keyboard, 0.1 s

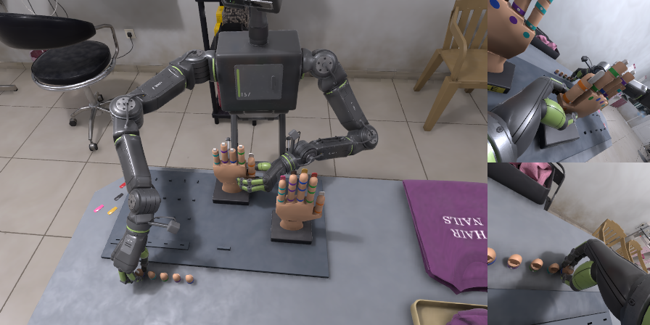R -322 849 346, -4 100 -7, -44 -8 -90, 11, tips 15 32 124, 23 56 125, 6 60 125, -10 43 56, -22 42 51. L -36 769 619, -98 15 11, 11 1 99, 22, tips 16 -29 124, 25 -66 125, 6 -66 125, -11 -43 56, -22 -41 51. Base. Camera 871, -3 75 66, 100 4 0

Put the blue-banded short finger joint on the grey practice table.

R> f1 x1 thumb 0 -4 1 index 0 2 1 middle 0 3 1 L> x15
